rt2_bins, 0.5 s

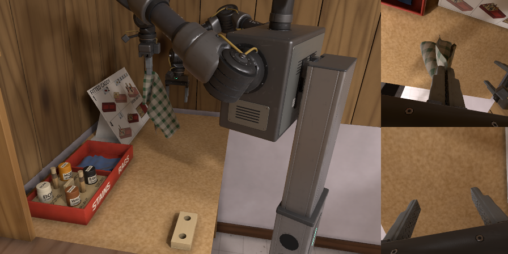R 588 -242 169, -4 9 -99, 91 41 0, 80. L 553 -6 361, 4 -9 -100, 44 -89 10, 2. Base. Camera -251 913 683, 50 -76 -42, -83 -56 3

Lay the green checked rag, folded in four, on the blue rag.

0 128 128 128 128 128 128 69 133 133 96 128 126 104 255 128 128 128
